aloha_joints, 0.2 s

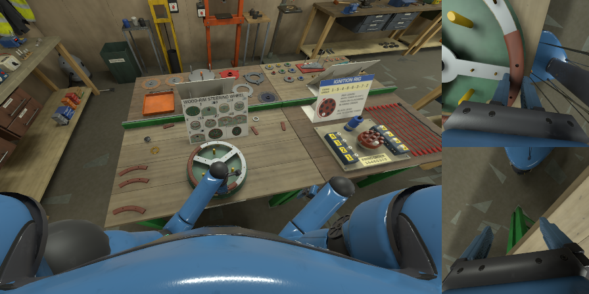R joints 50 -8 121 0 -113 -16, 269 -439 100, 0 0 -100, 56 83 0, 94. L joints -39 -1 111 3 -109 140, 342 -10 86, -2 -5 -100, -99 -17 3, 26. Torso joints 789. Base. Camera 101 -1 848, 55 -1 -83, -2 -100 0
[-0.677, -0.018, 1.938, 0.056, -1.900, 2.436, 0.27, 0.867, -0.143, 2.113, -0.001, -1.969, -0.275, 1.00, 0.789, 0.000, 0.000, 0.000]

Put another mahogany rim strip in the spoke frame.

[-0.675, -0.017, 1.934, 0.056, -1.896, 2.433, 0.00, 0.867, -0.144, 2.114, -0.001, -1.969, -0.275, 1.00, 0.789, 0.000, 0.000, 0.000]
